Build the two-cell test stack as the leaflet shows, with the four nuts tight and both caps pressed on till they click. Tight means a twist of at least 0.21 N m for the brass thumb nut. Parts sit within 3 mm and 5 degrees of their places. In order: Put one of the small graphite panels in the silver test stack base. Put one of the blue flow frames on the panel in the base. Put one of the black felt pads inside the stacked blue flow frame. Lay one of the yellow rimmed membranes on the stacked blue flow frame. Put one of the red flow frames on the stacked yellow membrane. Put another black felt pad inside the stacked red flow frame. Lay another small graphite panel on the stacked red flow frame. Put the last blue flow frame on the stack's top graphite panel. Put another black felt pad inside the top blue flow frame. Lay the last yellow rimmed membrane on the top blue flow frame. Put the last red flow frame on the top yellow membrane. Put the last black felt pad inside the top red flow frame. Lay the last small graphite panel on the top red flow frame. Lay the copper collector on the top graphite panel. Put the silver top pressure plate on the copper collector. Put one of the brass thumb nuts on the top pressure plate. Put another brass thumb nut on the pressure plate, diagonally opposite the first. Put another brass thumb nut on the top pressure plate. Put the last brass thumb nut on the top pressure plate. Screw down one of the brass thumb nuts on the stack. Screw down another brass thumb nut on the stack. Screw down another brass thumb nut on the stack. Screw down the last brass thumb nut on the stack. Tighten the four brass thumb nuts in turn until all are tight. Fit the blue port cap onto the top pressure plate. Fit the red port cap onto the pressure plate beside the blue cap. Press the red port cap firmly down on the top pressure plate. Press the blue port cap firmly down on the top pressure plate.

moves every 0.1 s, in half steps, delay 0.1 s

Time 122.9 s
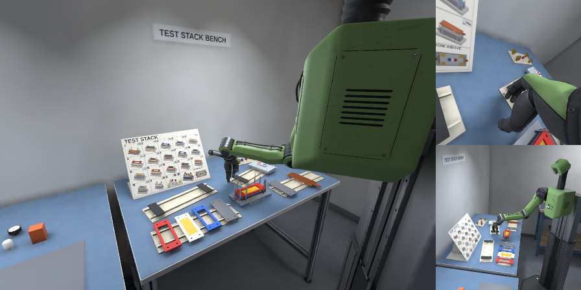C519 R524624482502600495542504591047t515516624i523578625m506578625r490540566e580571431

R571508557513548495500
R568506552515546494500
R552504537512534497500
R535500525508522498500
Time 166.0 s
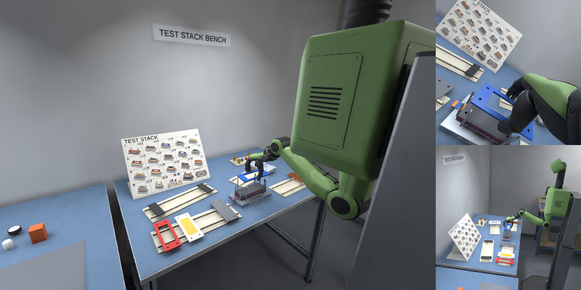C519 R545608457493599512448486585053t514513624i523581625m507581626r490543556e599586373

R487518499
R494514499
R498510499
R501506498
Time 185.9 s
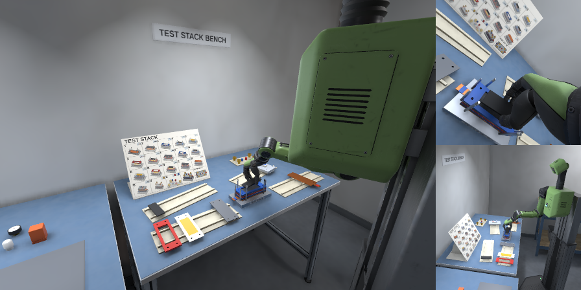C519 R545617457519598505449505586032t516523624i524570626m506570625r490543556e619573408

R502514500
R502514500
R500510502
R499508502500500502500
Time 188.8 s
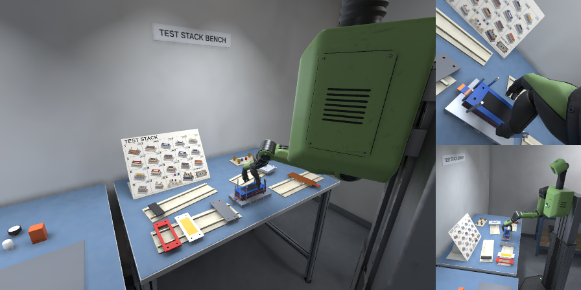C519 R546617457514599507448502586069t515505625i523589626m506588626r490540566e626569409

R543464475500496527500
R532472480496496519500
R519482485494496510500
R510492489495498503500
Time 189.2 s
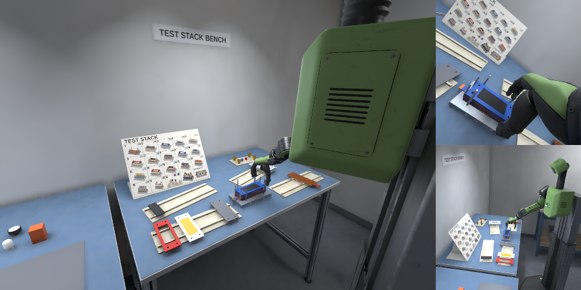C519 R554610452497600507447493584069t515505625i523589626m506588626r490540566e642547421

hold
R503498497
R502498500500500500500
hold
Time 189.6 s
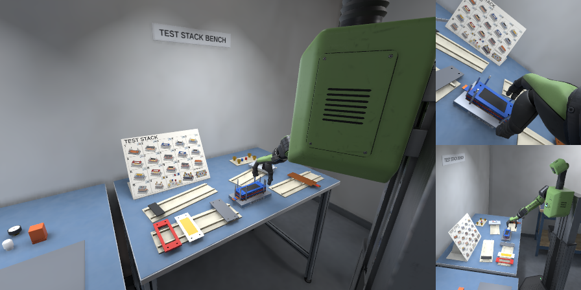C519 R555609451496600506446493584069t515505625i523589626m506588626r490540566e643544423

R505500503
R511498504498496499500
R518494506498494499500
R523492509495490495500
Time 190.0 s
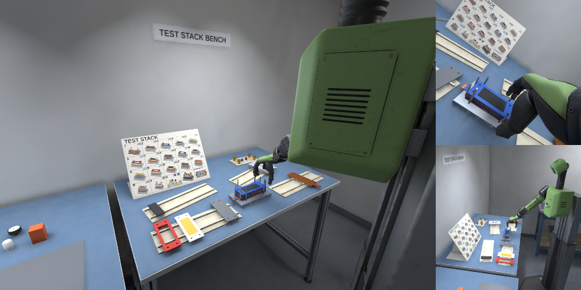C519 R556608451496600505445494583069t515505625i523589626m506588626r490540566e643537429

R518494508492490494500
R511498504493492496500
R506498501
R504498499500498498500e490482517
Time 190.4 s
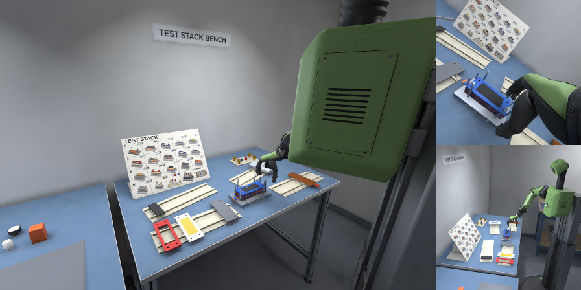C519 R560608453499600500439500580069t515505625i523589626m506588626r490540566e639521442

hold
hold
hold
hold
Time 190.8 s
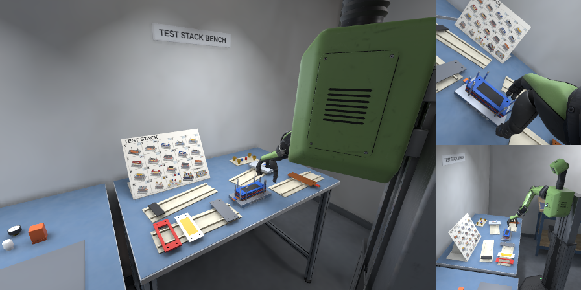C519 R560607453500600500439500579069t515505625i523589626m506588626r490540566e638520443

hold
hold
hold
hold
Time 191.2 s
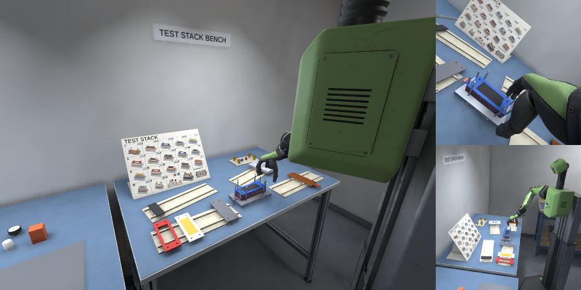C519 R560607453500600500439500579069t515505625i523589626m506588626r490540566e638520443

B500500502
B500500508
B500500518
B500500528
B500500537
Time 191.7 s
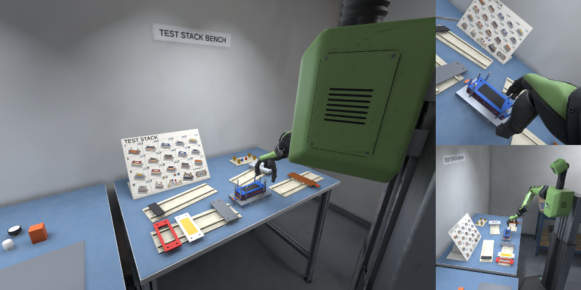C519 R556607452500600500436500577069t515505625i523589626m506588626r490540566e633520446

B500500545
R500498498500500500500 B500500553
B500500560
B500500566
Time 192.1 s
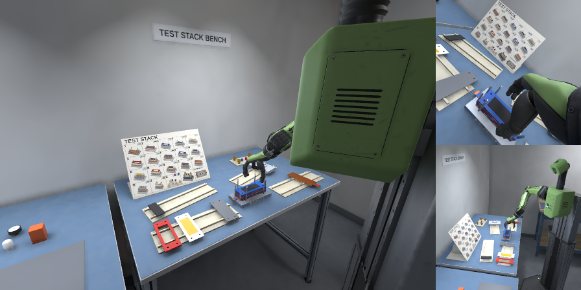C519 R540607449500600500426500567069t515505625i523589626m506588626r490540566e615519455

R498500500 B500500571
B500500575
B500500579
B500500581
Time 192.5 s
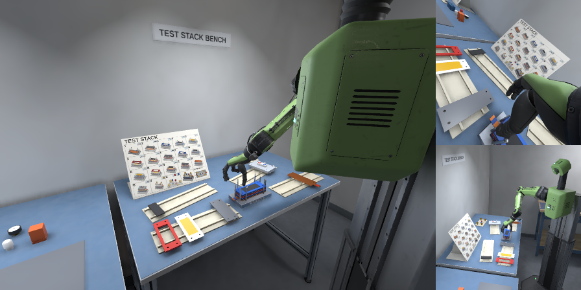C519 R516607439500600500413500549069t515505625i523589626m506588626r490540566e587519461

B500500581
B500500581
B500500580
B500500578
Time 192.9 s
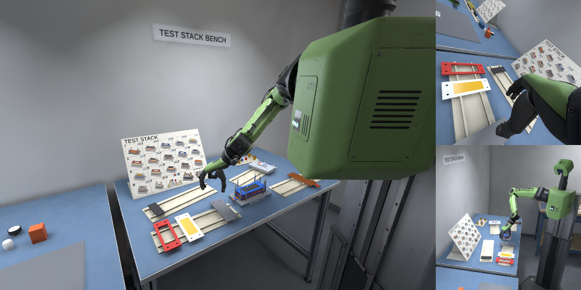C519 R493607422500600500404500527069t515505625i523589626m506588626r490540566e557519461

B500500574
B500500570
B500500563
B500500557
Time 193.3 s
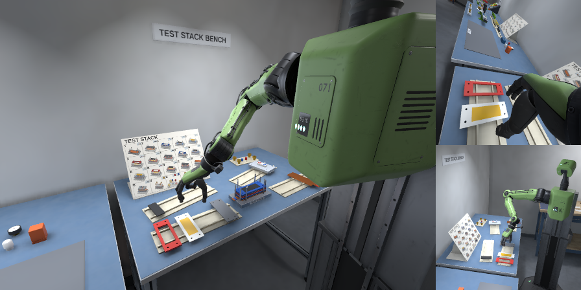C519 R476607403500600500400500505069t515505625i523589626m506588626r490540566e531519455

B500500550
B500500542
B500500533
B500500523
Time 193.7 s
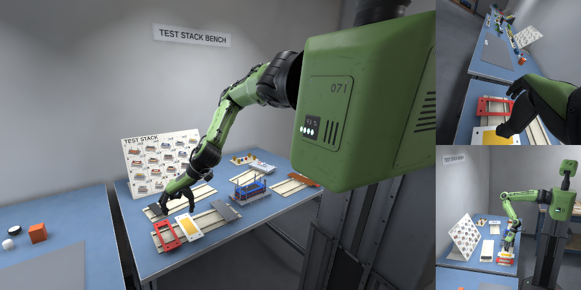C519 R468607388500600500400500491069t515505625i523589626m506588626r490540566e516519448

R502500501 B500500514
hold
hold
R500502502500498500500 B500500500
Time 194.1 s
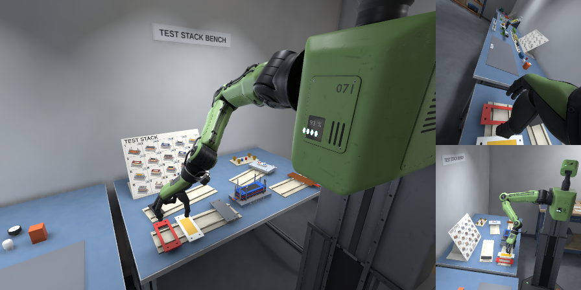C519 R466607385500600500401500487069t515505625i523589626m506588626r490540566e513519447

R504514507501494498500
R508530517503486495500
R514550534504474491500
R522564550505464488500
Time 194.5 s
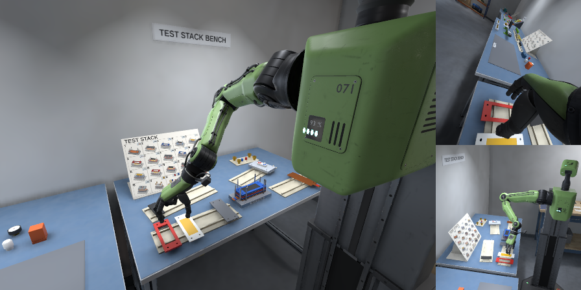C519 R467612387503600502402503480069t515505625i523589626m506588626r490540566e514519447

R526566560505460488500
R529558561504462489500
R524540548500470492500
R516522531501480496500
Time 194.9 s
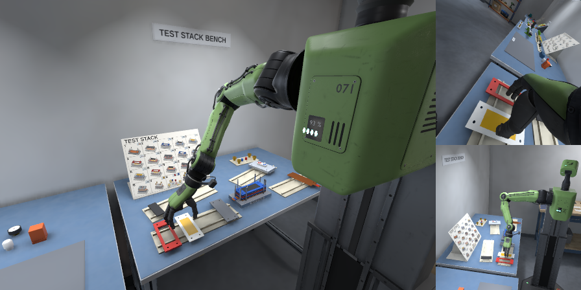C519 R473625400510599507412512453069t515505625i523589626m506588626r490540566e515518448

R508510515501490498500
hold
R500500500
hold
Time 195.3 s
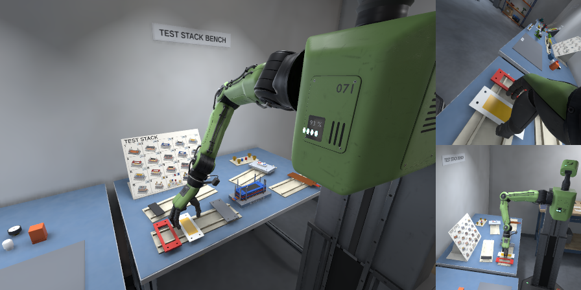C519 R475627403511599508416513448069t515505625i523589626m506588626r490540566e515517448

hold
R500502500498500500500
R500506500497502503500
R500510502495502505500
R502514501493502506500
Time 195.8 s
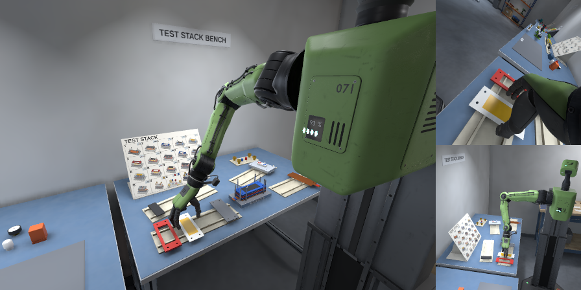C519 R475628403509599506415511448069t515505625i523589626m506588626r490540566e519520449

R502514500492502508500
R500516500494502508500
R500516500494500508500
R502516500496500507500
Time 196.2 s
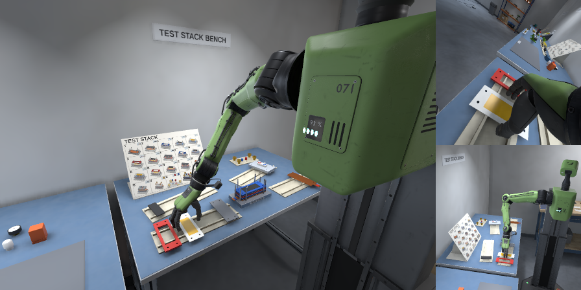C519 R475631403504600501414504449069t515505625i523589626m506588626r490540566e528527448

R502512500499500506500
R502508500499500504500
hold
hold
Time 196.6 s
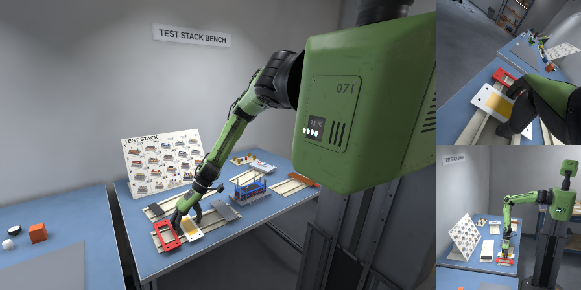C519 R475634403500600499414500448069t515505625i523589626m506588626r490540566e532530448

hold
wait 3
R498500499
hold
R500500500
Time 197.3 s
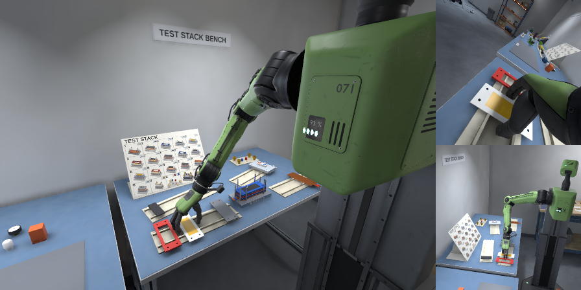C519 R475634403500600499414499449069t515505625i523589626m506588626r490540566e532530447

hold
Rt500503500i500497500m501496500
Rt500511500i500489500m501488500
Rt500511500i500489500m500488500
Rt500510500i500490500m500495500
Rt500501500i500500499m500499499
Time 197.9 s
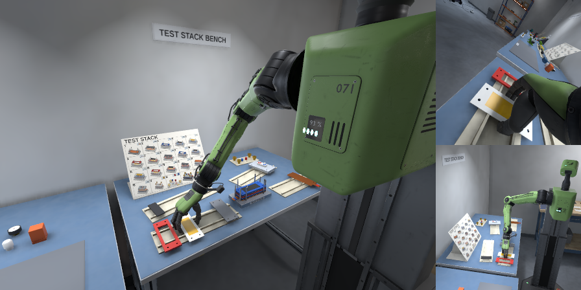C519 R475634403500600499414499449055t515511625i523580626m506580626r490540566e532530448

Rt501505500i500499500m500497499r500500499
Rt501507500m500496499r500500497
Rt501508499i500497500
Rm500495499r500500497
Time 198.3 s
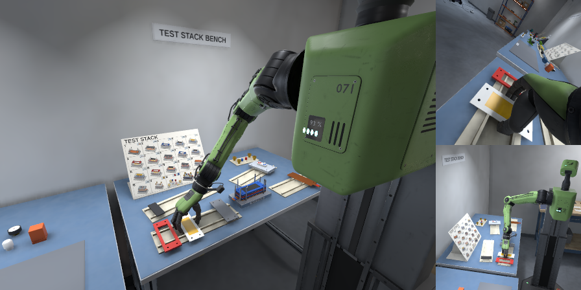C519 R475634403500600499414499449055t515511625i524581626m507580625r490540564e532530448

Rr500500497
R500498500
R500494500501500498500t500507500r500500497
R500490498501500496500
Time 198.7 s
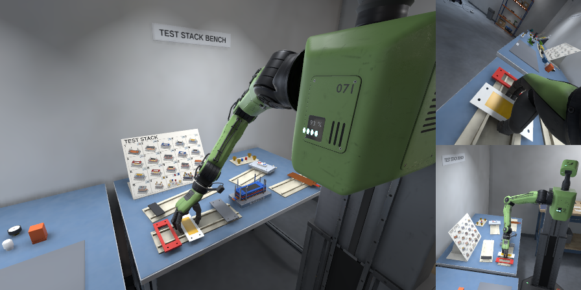C519 R475633403500600499414500448054t515511624i524580625m507580625r490540560e531529448

R498484499503498493500
R498478499504494491500t500507500i500495500m500496500r500501499
R497482497503484493500i499493500m500497500
R499488494500478498500t500505500m500496500
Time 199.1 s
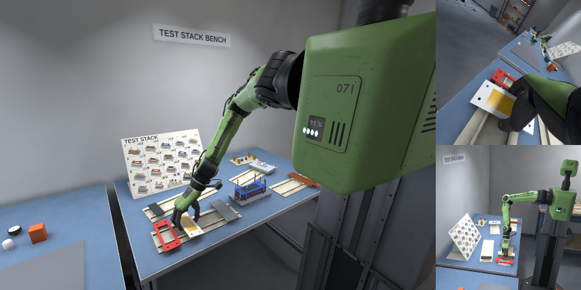C519 R475630403506600502416506445045t515516625i524578625m507575625r490541558e522522449

R497494486499480506500t500506499i499494499r500501499
R495498470500488516500t501507499m500497500
R490496439500506525500t501508499
R483490411500522527500i500496500
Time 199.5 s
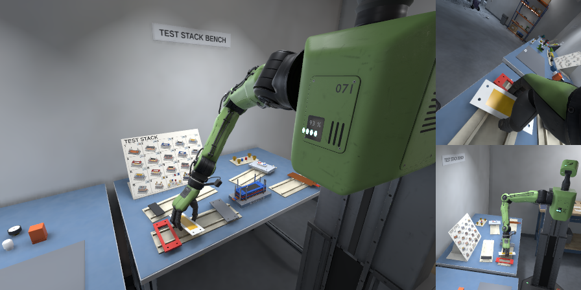C519 R473629398498600502423499437042t514516624i523575625m507571625r490542557e528528448

R478486398499528523500t501506499
R473482393496528519500t501505499i500497500r500500501
R469480394495524514500t501504500i500497500m500501500r500500502
R467478395496520507500t501503500r500499503
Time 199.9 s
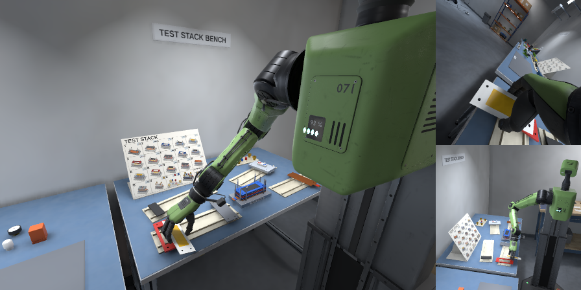C519 R468625377482598502413485453042t515516624i524576625m507571625r490542558e547556432

R467476397497516503500i500498500r500499503
R468472399496510499500r500499503
R466468401493506497500
R466466401493502497500t500505499i500497500m500499500
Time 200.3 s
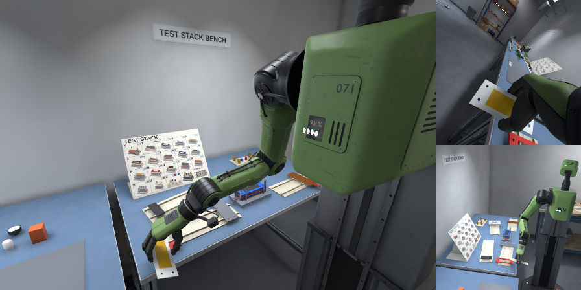C519 R460620354481598502409483463043t515516625i524576625m507572625r490541561e550577404

R469466403495498495500
R471464402494494493500r500500499
R471462404494492493500t501505500
R474462409494490493500
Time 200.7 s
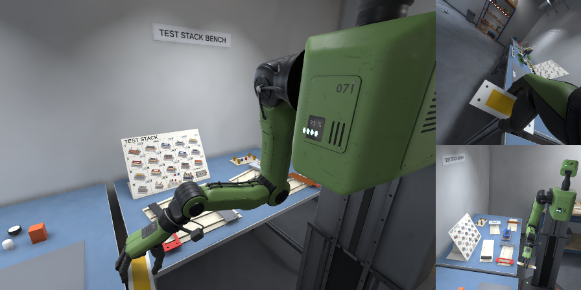C519 R453612333485599497409485462043t514516624i524576626m507571625r490541562e543586378

R481470430497490495500
R489482455497494497500
R497490478498496499500t501503500
Ri499498500m500501500r500500501
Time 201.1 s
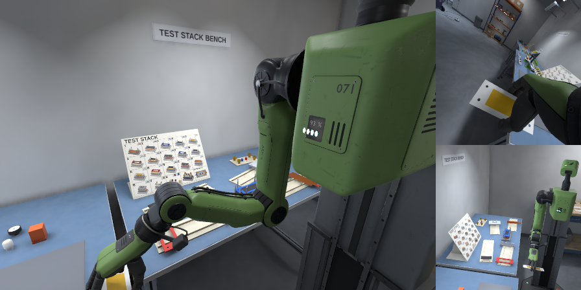C519 R450607320488599494411487457043t515516625i524576626m507571625r490541561e537586366

Rt501502500
Rr500500502
Rt501504499
Rt501506499i500496499m500499500
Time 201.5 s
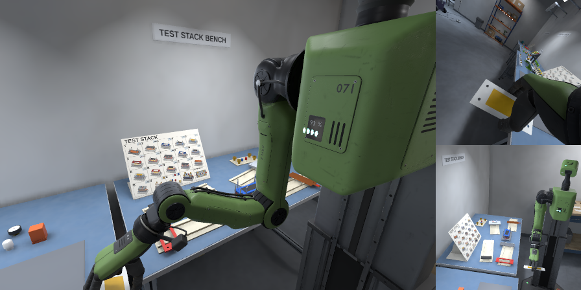C519 R450606320489599494411487457044t515515625i523576626m507572625r490541563e538586366

Rt501508499m500498500r500500498 B500500498
Ri500495499r500500497 B500500494
Rt500508499m500498499 B501500487
Rt500507499r500501497 B502500479
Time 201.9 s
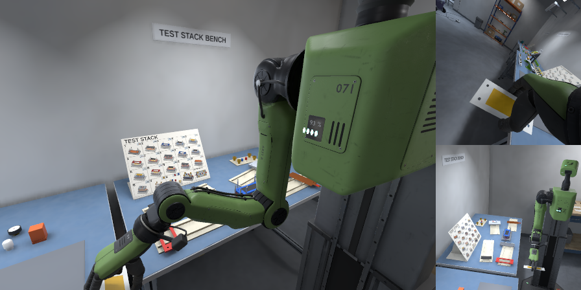C519 R450606321488599494410487458042t515516624i524575625m507571625r490541561e538586367

Rt500506500i500497500 B502500472
Rt501505500m500501501r500501499 B502500466
R500500502t501504500r500500501 B503500460
Ri499497500 B503500454
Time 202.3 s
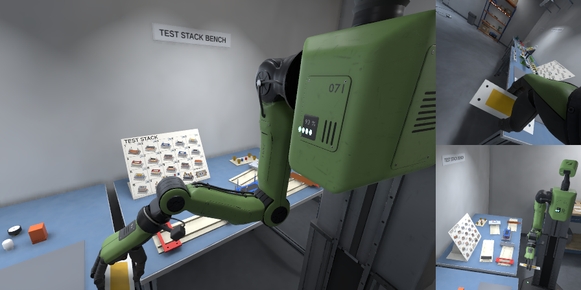C519 R448607332488599495407487466042t515516625i524575625m507571625r490542559e540586370

Rt501503500i499498500r500499502 B503500448
Rr500499502 B504500443
R500500502500500500500t500502500r500499503 B505500438
Ri500498500m500501500 B505500433
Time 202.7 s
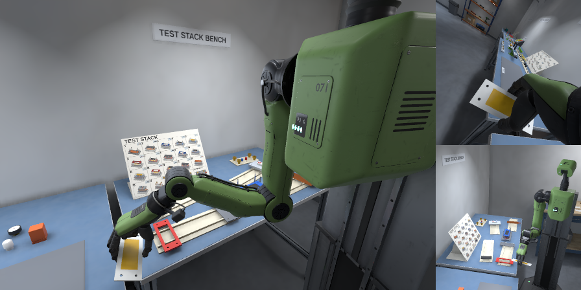C519 R447607352487599497403487481043t515516625i523576625m507572625r490541561e545586374

Rr500500502 B504500429
B505500425
Rt500504499 B505500422
Rt500505499m500499500 B506500420
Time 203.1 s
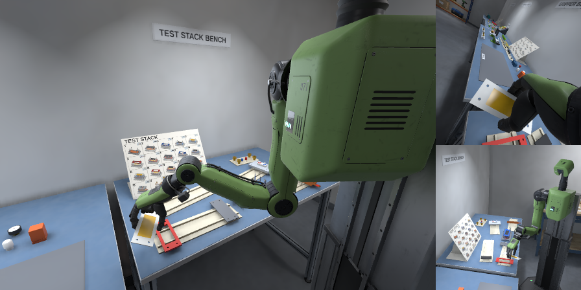C519 R452607378487599500401487503044t515515625i524576625m507572625r490541563e552586379

Ri500497500r500500499 B506499418
Rt501506500m500498500r500500498 B506499415
Ri500496500 B505499415
R502498501t501505500 B505499415
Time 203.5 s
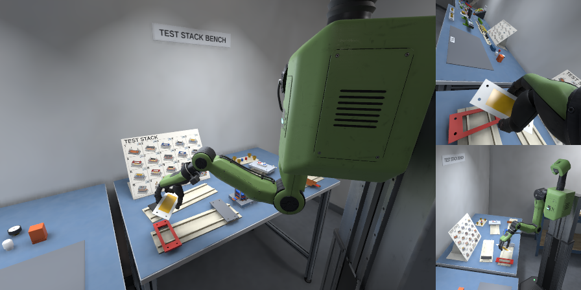C519 R463607406488599503405487527043t515516624i524576625m507571625r490541562e560586382

Rt501504500i499497500m499500500 B506499416
Rt501503500 B506499416
Ri499498500m500501500r500500501 B506499418
Rt501503500 B506499419
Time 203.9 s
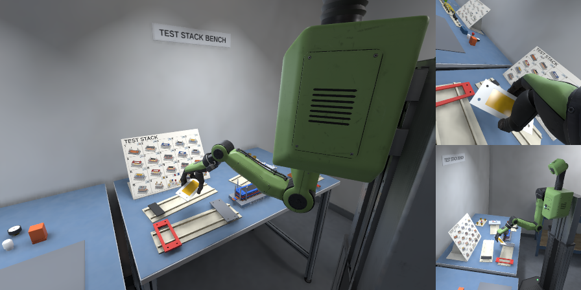C519 R482607430489599506415487551043t515515625i523576626m506571625r490541561e570586383

Ri500498500r500500502 B505499422
R500500500t500502500 B505499425
B505499430
Rr500500501 B504499434
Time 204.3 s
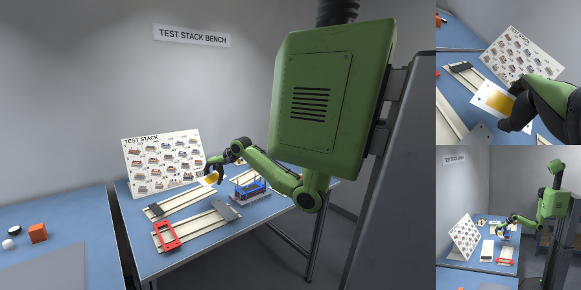C519 R504607448490599509429487569044t515515625i524576626m507572625r490541563e578586381

B504499439
B504499443
Rr500500501 B503500448
B503500454
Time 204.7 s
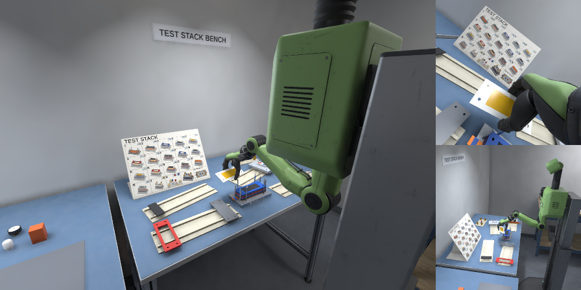C519 R523607458492599510443487581044t515515625i524576626m507572625r490541564e584586379

B503500460
R498500500 B502500466
R498500500 B501500473
B501500480
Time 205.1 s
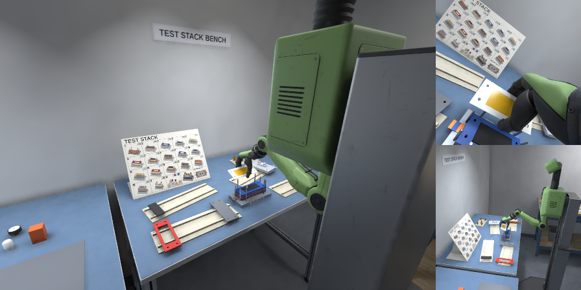C519 R536607463493599511452487587044t515515625i524576626m507572625r490541565e587586377

B501500487
R498500500 B500500493
R498500500
hold
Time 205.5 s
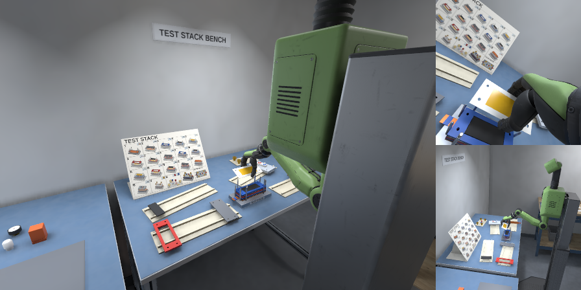C519 R540607464494599511455487588044t515515625i524576626m507572625r490541565e588586377

hold
hold
R501502496
R504504491498500500500
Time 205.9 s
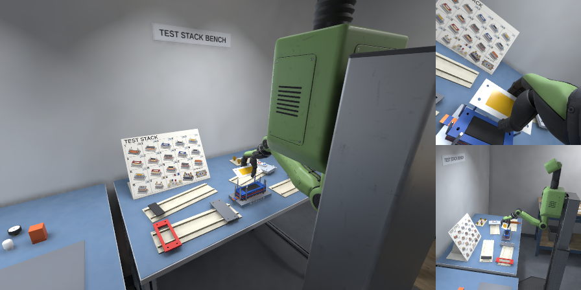C519 R540607463494599511455487588044t515515625i524576626m507572625r490541565e588586376

R508506484498502500500
R513510476496502499500
R512514474
R511514479498502499500
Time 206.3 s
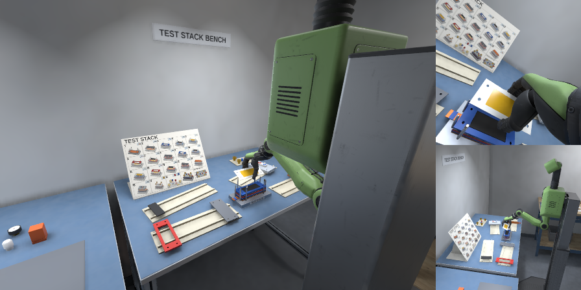C519 R543608459494599509456489589044t515515625i524576626m507572625r490541565e590586372

R507512486
R501510496
R500508498500500500500
hold
